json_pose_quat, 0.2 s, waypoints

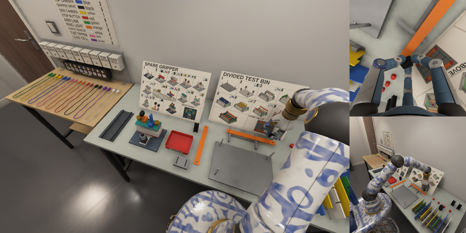R 572 -157 871, 0 -1 -100, 100 8 0, 14, tips 0 -14 146, 13 9 146, -14 9 148. Base. Camera 14 177 1478, 63 22 -75, 33 -94 0
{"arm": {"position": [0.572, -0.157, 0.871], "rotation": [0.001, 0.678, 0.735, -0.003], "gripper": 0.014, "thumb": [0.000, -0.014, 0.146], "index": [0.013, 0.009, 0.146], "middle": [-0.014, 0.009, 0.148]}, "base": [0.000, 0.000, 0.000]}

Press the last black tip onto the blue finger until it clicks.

{"arm": {"gripper": 0.000, "thumb": [0.000, -0.004, 0.141], "index": [0.009, 0.007, 0.144], "middle": [-0.004, -0.004, 0.141]}}
